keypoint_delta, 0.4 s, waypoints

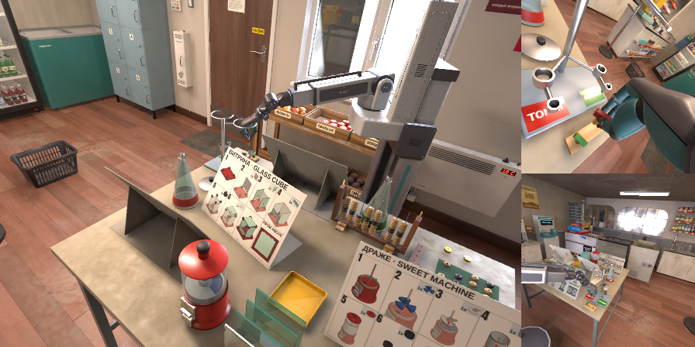R -13 718 1420, 5 100 -1, -100 5 9, 7, tips 16 36 121, 22 58 122, 4 58 123, -12 53 120, -28 55 107. Base. Camera 845, 4 55 83, 100 -7 0

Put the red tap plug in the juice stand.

R514476468490501512505500493t502520491i498487496m500492496r500500499l500500500 B500500500
